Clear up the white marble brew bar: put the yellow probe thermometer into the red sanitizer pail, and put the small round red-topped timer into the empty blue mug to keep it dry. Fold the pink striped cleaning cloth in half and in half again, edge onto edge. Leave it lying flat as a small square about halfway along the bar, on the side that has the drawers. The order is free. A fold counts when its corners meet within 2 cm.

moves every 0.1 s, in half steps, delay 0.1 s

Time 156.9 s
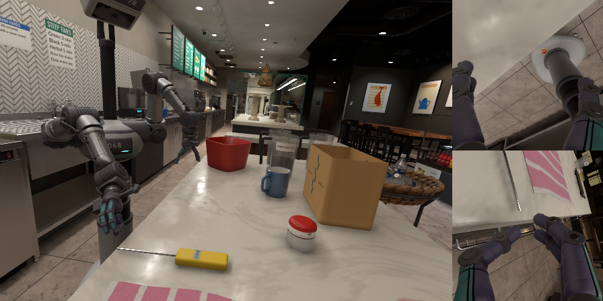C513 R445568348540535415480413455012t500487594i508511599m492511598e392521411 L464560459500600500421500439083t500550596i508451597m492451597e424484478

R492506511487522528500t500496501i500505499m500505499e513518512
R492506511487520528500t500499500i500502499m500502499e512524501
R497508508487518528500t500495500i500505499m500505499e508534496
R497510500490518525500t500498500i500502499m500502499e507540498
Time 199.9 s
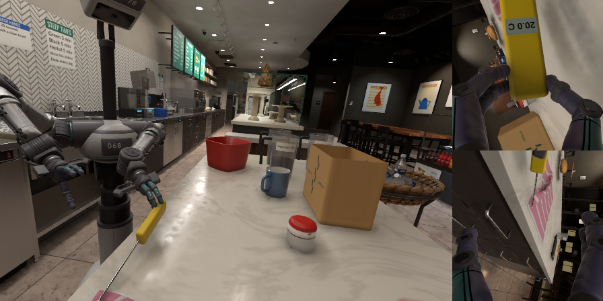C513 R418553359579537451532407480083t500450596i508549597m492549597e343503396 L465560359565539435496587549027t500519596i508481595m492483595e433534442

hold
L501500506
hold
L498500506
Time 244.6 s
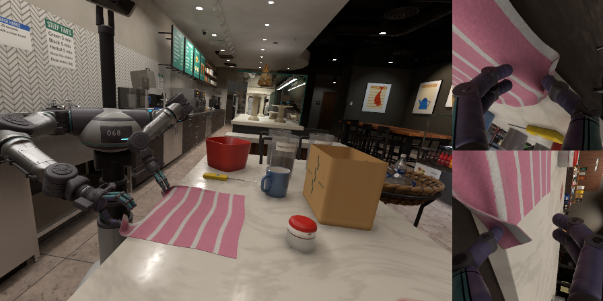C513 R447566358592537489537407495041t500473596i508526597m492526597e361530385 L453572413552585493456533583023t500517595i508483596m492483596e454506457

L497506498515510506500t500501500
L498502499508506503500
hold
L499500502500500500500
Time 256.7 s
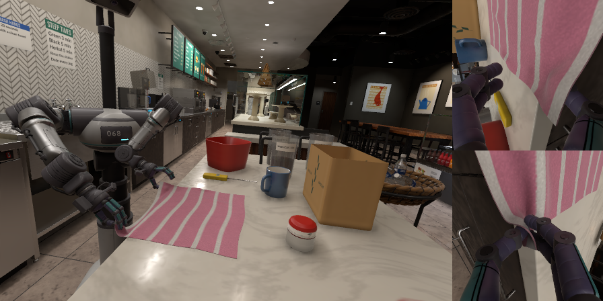C513 R444571357573567491567426492000t500496597i508503598m492501598e373517391 L455569417587547482453588506040t500525596i508475597m492475597e446508450

L497504500t500497500i500504500m500504500
L497504500t500497500i500503500m500503500
L497504500t500499500i500501500m500501500
L497504500t500496500i500503500m500503500
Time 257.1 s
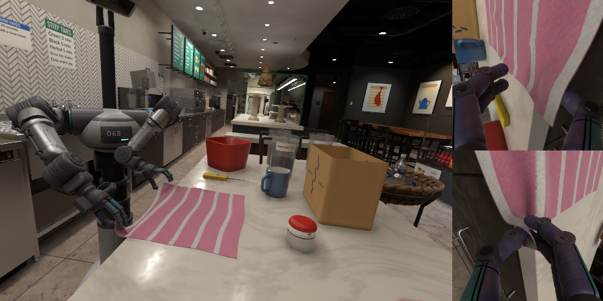C513 R444571357573567491567426492000t500496597i508503598m492501598e373517391 L454570417586547482453588506030t500520596i508479597m492479596e445509449

L496504502t500496500i500504500m500504500
L496504502
L497504500t500496500i500505500m500505500
L497504500t500496500i500504500m500504500
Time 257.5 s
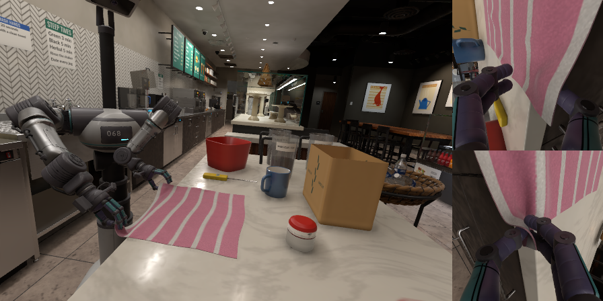C513 R444571357573567491567426492000t500496597i508503598m492501598e373517391 L454571417587547482454588506022t500516596i508483596m492483596e445510449

L497504500t500496500i500504500m500504500
L497504500t500496500i500504500m500504500
L497506500t500496500i500504500m500504500
L496504502t500496500i500504500m500504500
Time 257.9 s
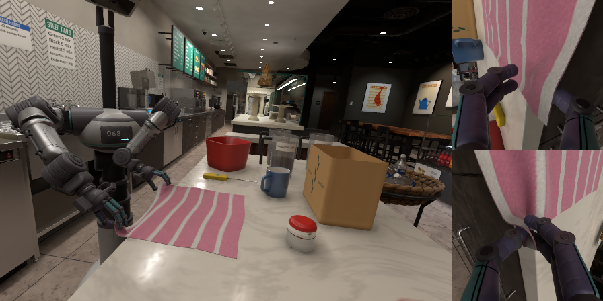C513 R444571357573567491567426492000t500496597i508503598m492501598e373517391 L453573417587547482453588506012t500511596i508488597m492488597e444511448

L497502500t500496500i500504500m500504500
L497502500t500496500i500504500m500504500
Lt500496500i500504500m500504500
Lt500496500i500505500m500505500
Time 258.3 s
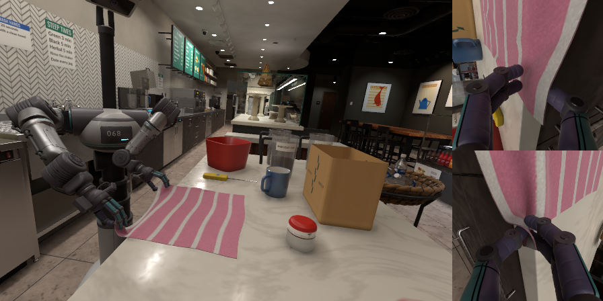C513 R444571357573567491567426492000t500496597i508503598m492501598e373517391 L453573417587547482454588506004t500507596i508492597m492492597e444512448

Lt500496500i500505500m500505500
Lt500496500i500505500m500505500
Lt500496500i500505500m500505500
Lt500495500i500506500m500506500
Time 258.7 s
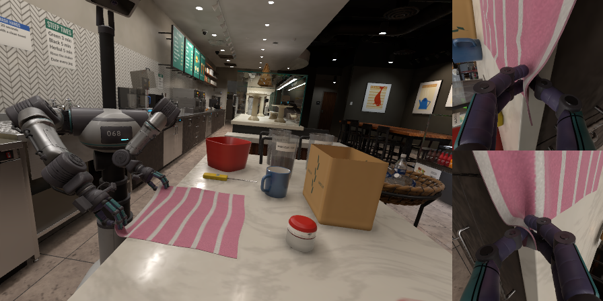C513 R444571357573567491567426492000t500496597i508503598m492501598e373517391 L453573417587547482453588506000t500504597i508496597m492495598e444512448

Lt500494499i500507499m500507499
Lt500493497i500506497m500506497
Lt500486492i500512494m500512494
Lt500480488i500516491m500517491
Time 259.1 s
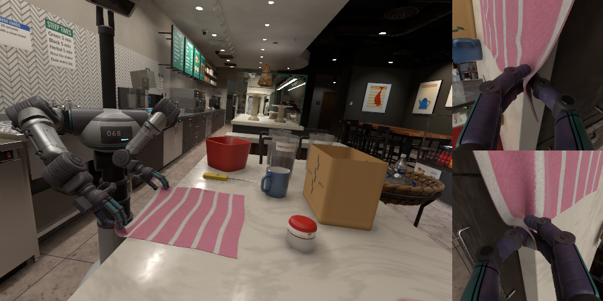C513 R444571357573567491567426492000t500496597i508503598m492501598e373517391 L453573417587547482453588506000t500503597i508498598m492497598e444512448

Lt500480488i500516491m500517491
hold
hold
hold
Lt500482488
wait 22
R495490504 L496490505501500508500
R491482509 L493478510503500517500
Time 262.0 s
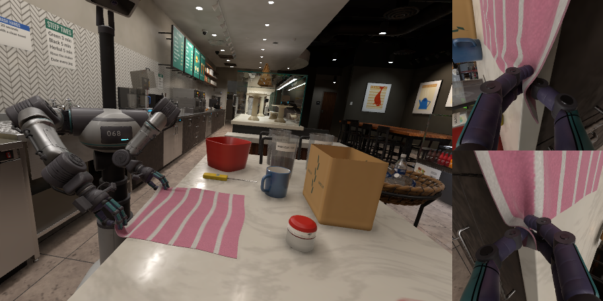C513 R444571357573567491567426492000t500496597i508503598m492501598e373517391 L453573417587547482453588506000t500502597i508499597m492497598e444512448

R489472515500500503500 L489468515504500525500
R488466516 L485464517505500531500
R485464517500500503500 L484460518506500532500
R484464518502500504500 L483458520506500532500
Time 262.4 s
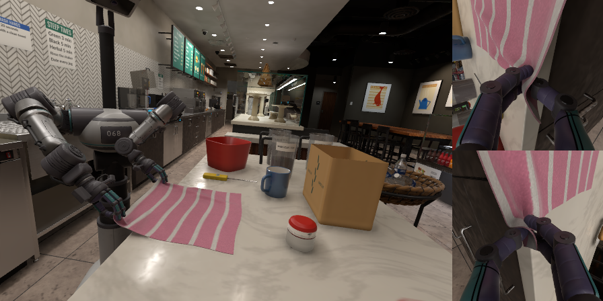C513 R441565360572568491568427492000t500496597i508503598m492501598e369508392 L450567420575564483437577508000t500502597i508499597m492497598e451503456

R483462523501500506500 L482456521504500532500
R482460524 L482456521504500532500
R482460524 L482458524503500522500e523482537
R480462525502500501500 L480460527503500512500
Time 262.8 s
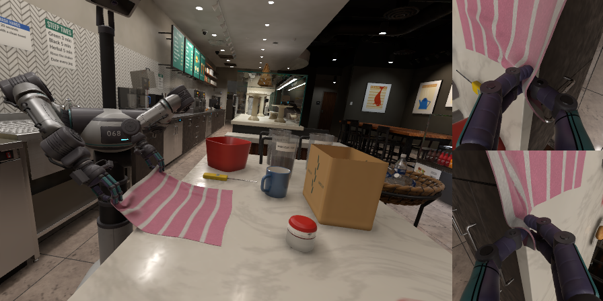C513 R438557365570570491570429491000t500496597i508503598m492501598e366499395 L446558424559580485421560510000t500502596i508499597m492497598e456497465

R479462529 L478462531
R475460534 L475462531
R474460536 L474458533500498500500
R474460536 L474458536
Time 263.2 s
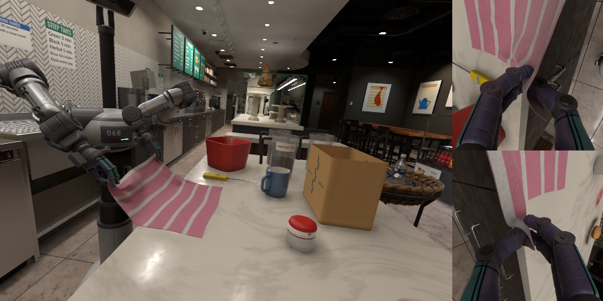C513 R433549371570571491570429491000t500496597i508503598m492501598e360490399 L440549431556582486419558511000t500502596i508499597m492497598e455492470

R478464531 L479466532
R482472524 L482474524
R491484513 L491484513
hold
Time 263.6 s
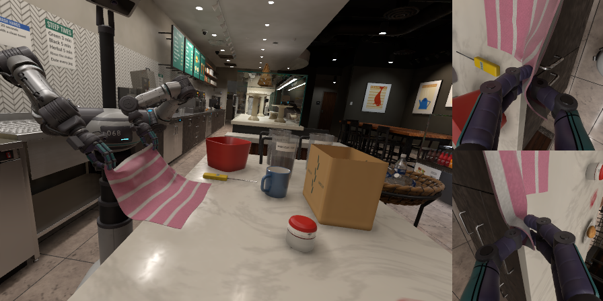C513 R428542377570571491570429491000t500496597i508503598m492501598e356484403 L436543436556582486419557510000t500502596i508499597m492497598e454488473

hold
hold
hold
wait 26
R512496497 L516496499
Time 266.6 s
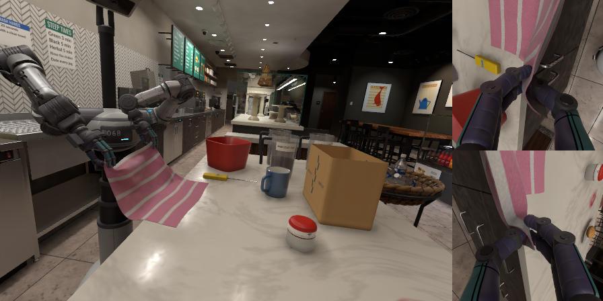C513 R428542377570571492570429491000t500496597i508503598m492501598e356484404 L436542437556582486419557510000t500502596i508499597m492497598e454488473

R525494493 L535494496
R537494490 L552494496
R543496489 L559496494
R544506490498500496500 L558506492498502499500
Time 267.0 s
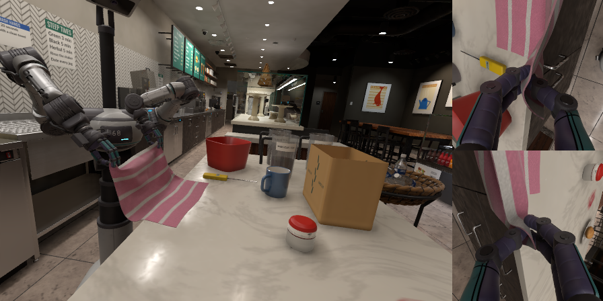C513 R433541376570571492570429491000t500496597i508503598m492501598e360485404 L443542436556582486419557510000t500502596i508499597m492497598e458489477

R544520490497500490500 L555520493498502496500
R544532490498500489500 L550532492498500493500
R543542492498500489500 L548540493499500492500
R544544495497500488500 L544544495499502492500
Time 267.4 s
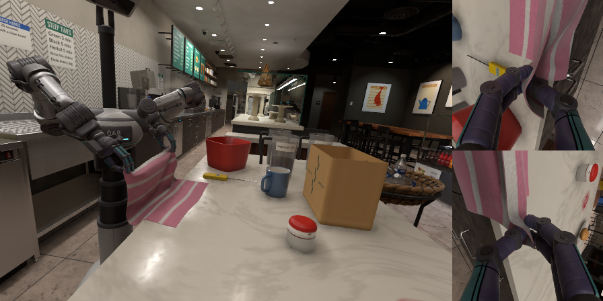C513 R444546373574567491566425492000t500496597i508503598m492501598e368494399 L456546434559580485421560510000t500502596i508499597m492497598e465495481

R543544492498500486500 L542544493498502493500
R543544492498500486500 L542544493498500493500e520534500
R543544492499500487500 L542544493498500493500
R544544495498500489500 L542544493498502493500
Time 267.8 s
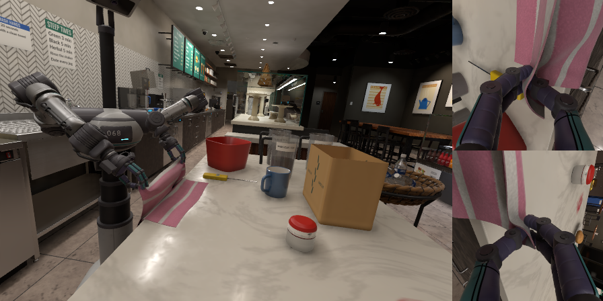C513 R453556372580559490558419493000t500496597i508502598m492501598e374507395 L465556433563576484424564510000t500502596i508499597m492497598e468502481

R542544493497500488500 L542542493498502493500
R545544493498500486500 L542544493498502493500
R543544492499500487500 L542542493498500493500
R536538494498500489500 L536536494498500493500
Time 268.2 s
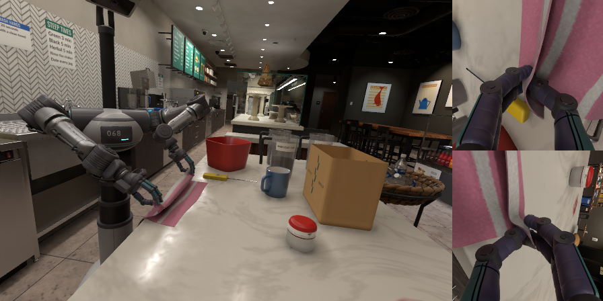C513 R462564371585552490552415494000t500496597i508502598m492501598e378519394 L473564432566573482427568510000t500502596i508499597m492497598e470506481

R528528496 L527528497498500493500
R514514498498502496500 L514516498
R504504501
hold
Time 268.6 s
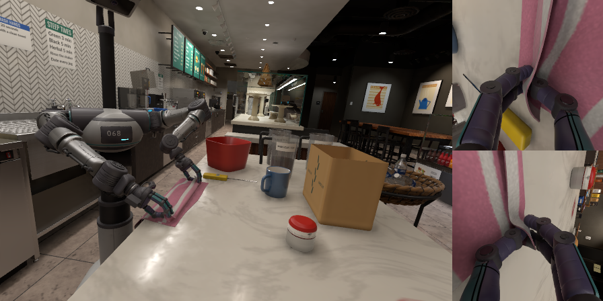C513 R468570370587547488547412494000t500496597i508502598m492501598e383530397 L479571431569570481430571509000t500502596i508499597m492497598e472510480

hold
hold
hold
hold
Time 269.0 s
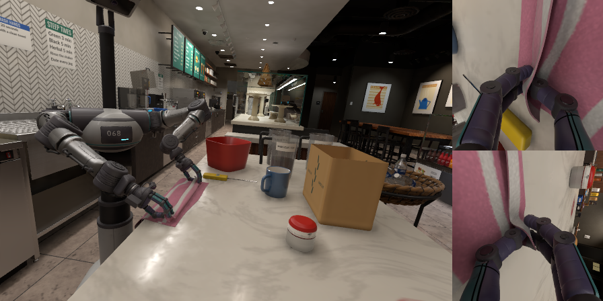C513 R468570370587547488547412494000t500496597i508502598m492501598e383530397 L479570431569570481430571509000t500502596i508499597m492497598e472510480

hold
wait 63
R487488501502500501500 L488488503
R472476502502500504500 L472476504
R458466504501500506500 L459466505
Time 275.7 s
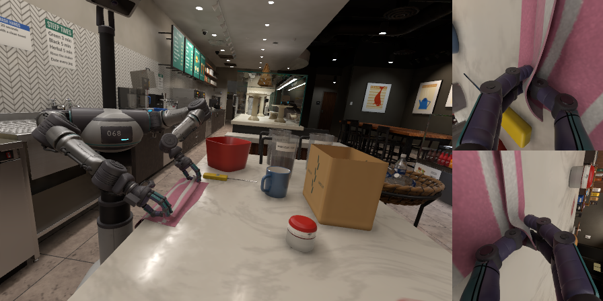C513 R465568370587548489548412494000t500496597i508502598m492501598e380526395 L477568431569570481430571509000t500502596i508499597m492497598e471508480

R450460508500500507500 L452460507
R447456508501498508500 L448456507
R445456507501500508500 L448456507
R446456505501500508500 L448456507
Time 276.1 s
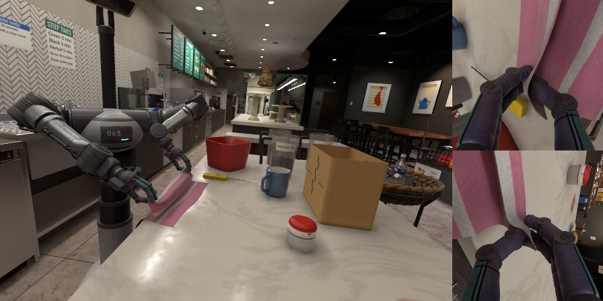C513 R456560371584553489552415493000t500496597i508502598m492501598e373515392 L467560432569570481430571509000t500502596i508499597m492497598e469504479

R449458505501500508500 L451460506
R459472505502500507500 L461474506
R473492503501500506500 L475492504e494498488
R494516501 L494516501
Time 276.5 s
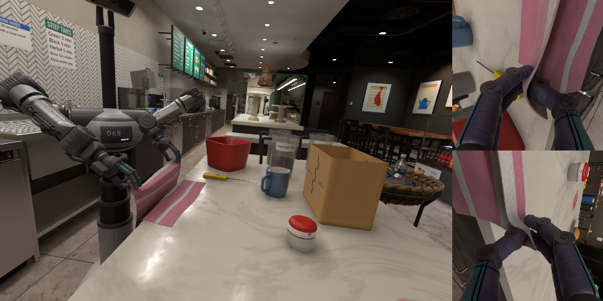C513 R446553372582557490556418492000t500496597i508502598m492501598e365503392 L458554433569570481430571509000t500502596i508499597m492498598e464498476

R514534498 L512534497
R527538497 L528538496
R534534495 L535534496
R539532494 L540532497
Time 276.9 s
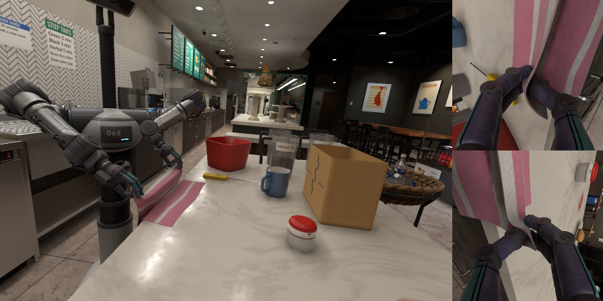C513 R450561371581558490557418493000t500496597i508502598m492501598e369509392 L462561432569570481430571509000t500502596i508499597m492498598e467503475

R542532493 L541532495
R542530493 L542530493
R538528496 L539530494
R532524496 L532524496
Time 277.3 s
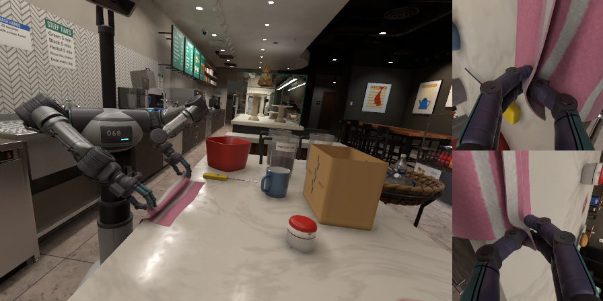C513 R459567370581558490557418493000t500496597i508502598m492501598e378518394 L471568431569570481430571509000t500502596i508499597m492498598e469507477

R527520497 L526518499
R516510499 L514510498
hold
L500500500
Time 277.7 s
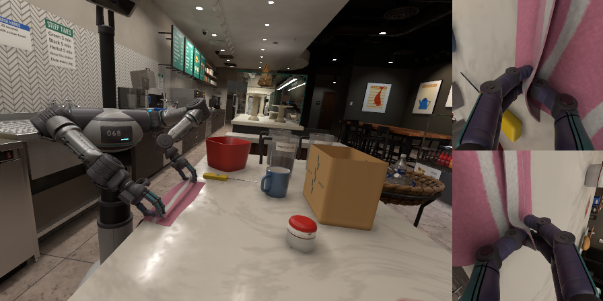C513 R463570370581558490557418493000t500496597i508502598m492501598e382522397 L475570431569570481430571509000t500502596i508499597m492498598e470509478

hold
hold
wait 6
R497504500 L497502500
R494506501 L494506501
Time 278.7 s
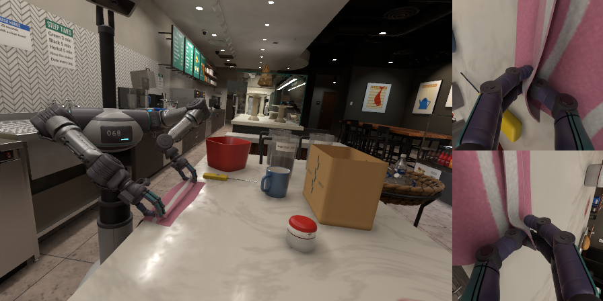C513 R462570370581558490557418493000t500496597i508502598m492501598e382522396 L475571431569570481430571509000t500502596i508499597m492498598e470509477

R494508501 L494508501
R497508500t500519488m500484490 L496506502t500483489i500514492
Rt500513492i500489494m500490494 L500504500t500489493i500508495m500510494
R502500501t500508496i500493496m500495496 L503500500t500494497i500504498m500506497
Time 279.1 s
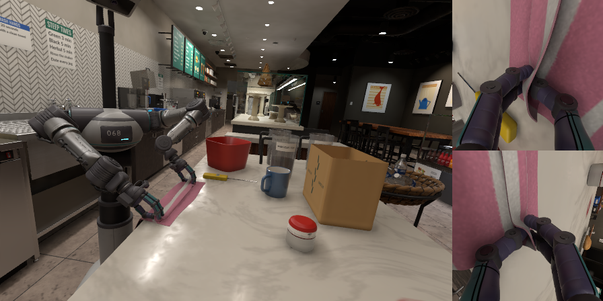C513 R462572370581558490557418493000t500496597i508503598m492501598e382523396 L474572431569570481430571509000t500502596i508499597m492498598e470510477

R504496501t500499499i500502499m500503499 L506496499t500503499i500496499m500498498
R506492499t500501499i500499498m500501499 L507494500t500501500i500499500m500501499
R506492499t500498499i500502498m500503499 L506494499t500505500i500495500m500497499
R504492498t500499500i500500499m500501499 L506494499t500503500i500497500m500499499
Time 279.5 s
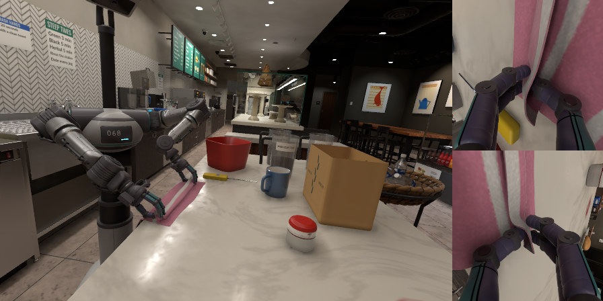C513 R463571370581558490557418493000t500495596i508504597m492504597e382523396 L475571431569570481430571509000t500504596i508497597m492496597e470509477

R503492500t500496500i500504499m500504499 L506494499t500506499i500494499m500495499
R504492501t500498500i500502500m500502500 L504494501t500501500i500499500m500499500
R504494501t500495500i500505500m500505500 L503494500t500503500i500496500m500496500
R503494500t500498500i500502500m500502500 L503494500
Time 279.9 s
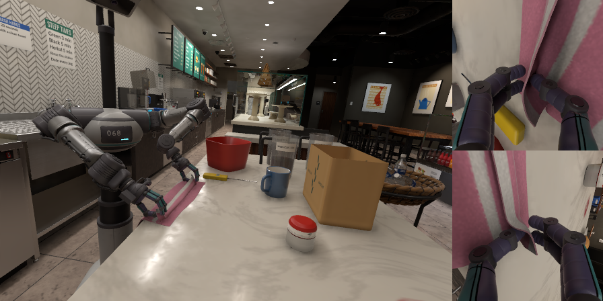C513 R464569370581558490557418493004t500492596i508507596m492507597e383523397 L476570431569570481430571509004t500508596i508493597m492493596e471509478

R503496500t500496500i500504500m500504500 L504494501t500506500i500494500m500494500
R503494500t500499500i500502500m500502500 L504496501t500502500i500499500m500498500
R503494500t500496500i500505500m500505500 L503496500t500504500i500496500m500496500
R503494500t500498500i500502500m500502500 L503496500t500501500i500498500
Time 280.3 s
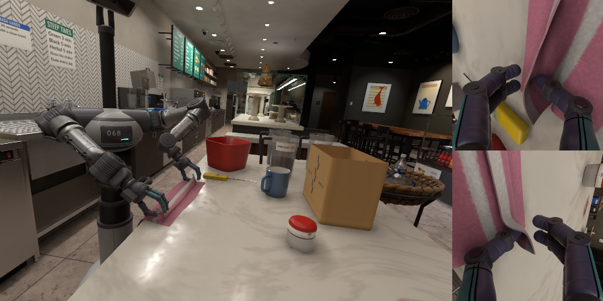C513 R464568370581558490557418493010t500489596i508510596m492511597e384522398 L477569431569570481430571509012t500512596i508489597m492489596e471508479

R503494500t500495500i500504500m500504500 L503494500t500505500i500495500m500495500
R503494500t500498500i500501500m500501500 L504496501t500501500i500498500m500498500
R502496501t500496500i500504500m500504500 L504496498t500504500i500496500m500496500
R503496500t500499500i500502500m500502500 L504494498t500502500i500499500m500498500
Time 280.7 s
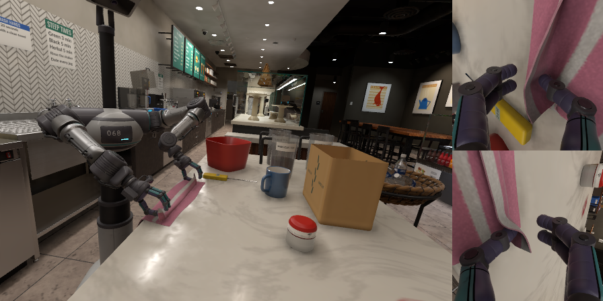C513 R465567369581558490557418493017t500485596i508513597m492513597e384522398 L478569431569570481430571509018t500515596i508486597m492486596e471508480

R503494500t500496500i500505500m500505500 L503494500t500505500i500495500m500495500
R503494500t500493500i500507500m500507500 L504496501t500507500i500493500m500493500
R502496501t500490500i500510500m500510500 L503496500t500510500i500490500m500490500
R502496501t500489500i500511500m500511500 L502496501t500511500i500489500m500489500
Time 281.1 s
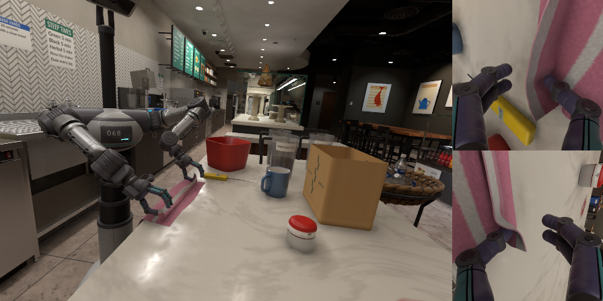C513 R466566369581558490557418493030t500479596i508520597m492520597e385522399 L479568430569570481430571509032t500522596i508479597m492479596e471507480

Rt500488500i500512500m500512500 Lt500512500i500488500m500488500
Rt500490500i500511500m500511500 Lt500510500i500490500m500490500
Lt500506500
Lt500505500
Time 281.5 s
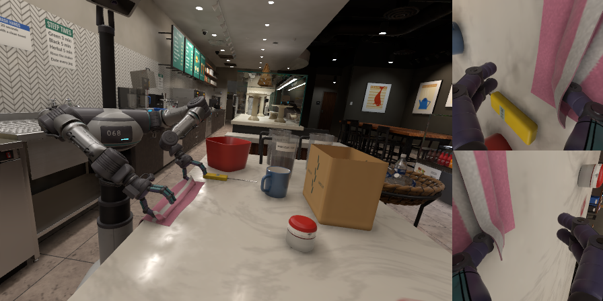C513 R466566369581558490557418493054t500467596i508533597m492533597e385522399 L479567431569570481430571509053t500531596i508467597m492467597e471507480

Rt500498500 Lt500506499
Rt500498499
Rt500497499 Lt500507499
R503500500500500497500 L504500501
R507500500498502496500t500497500 L510500500t500507499
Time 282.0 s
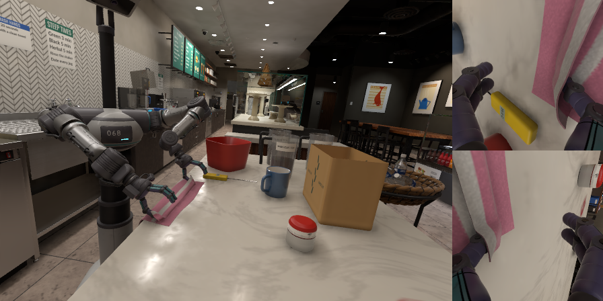C513 R466566369581558490557418493056t500466596i508534597m492534597e385522399 L479567431569570481430571509055t500532596i508466597m492466597e471507480

R513498502498504493500 L517500500t500507500
R519498501496506492500t500497500 L524502500t500506500
R522500504494506491500 L528504503e510510517
R521500505495506489500 L529504504
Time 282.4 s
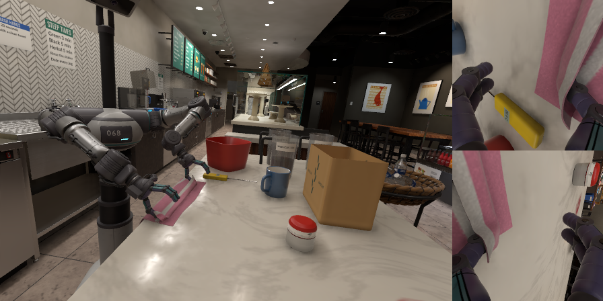C513 R468566370583554486553416493058t500465596i508534597m492534597e386524400 L482567431568570481430571509058t500535596i508466597m492466597e471507482

R522500507497504490500 L528504506
R522500507497504490500 L528504506
R521500508494506491500 L530504507
R521500508494506491500 L530504507
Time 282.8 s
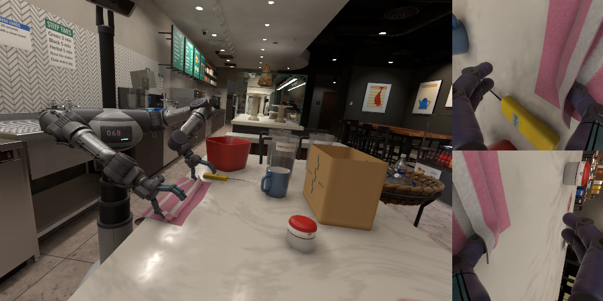C513 R473565371587546481546411494058t500465596i508534597m492534597e389528403 L488567432568570481430571509058t500535596i508466597m492466597e473509486

R521500508495506489500 L529504508
R521500508497504490500 L529504508
R519500509496504492500 L526504509
R514500508498504493500 L521504505t500505500
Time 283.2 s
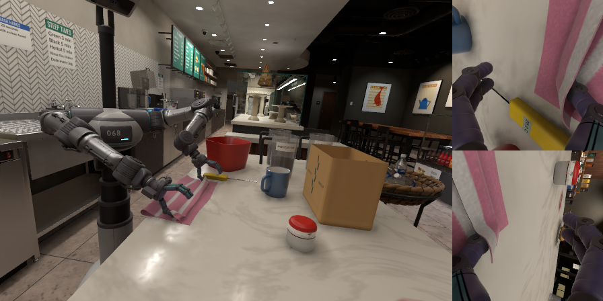C513 R478565373589540477540408495058t500465596i508534597m492534597e392533406 L494567433568570481430571508058t500535596i508466597m492466597e474509489

R509502504 L514504505
R504500501t500498500
hold
hold
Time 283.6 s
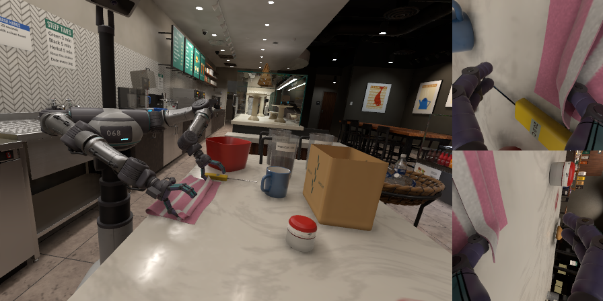C513 R479565374589538475538407495058t500465596i508534597m492534597e393534407 L496567434568570481430571508058t500535596i508466597m492466597e474509490

R500494500 L500498500
R500486500 L502490501
R502478501498500499500 L503482500
R502474501t500501500 L506474499500502500500t500501500
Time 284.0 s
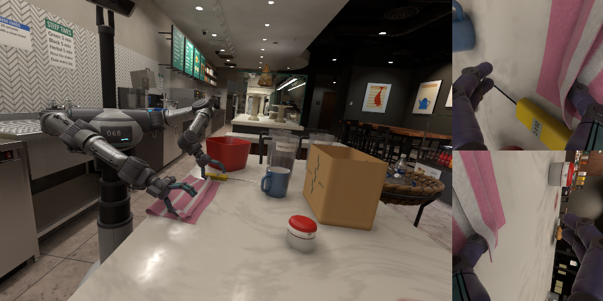C513 R479564374589538475538408495059t500464596i508534597m492534597e392532407 L496566434568570481430571508061t500538596i508466597m492466597e474509491

R506474499 L511472498t500497500
R508474499 L517474497500500500500t500496500
R510476497 L517476497t500496500
R508480499 L511482498
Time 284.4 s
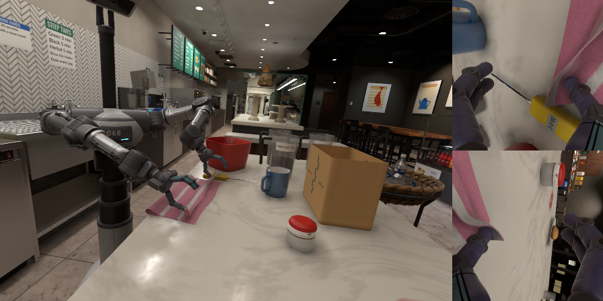C513 R481558373589537475537407495059t500464596i508534597m492534597e394530409 L499560434568570481430571509060t500537596i508466597m492466597e473506493

L506490499
R502496501
L500498500
hold
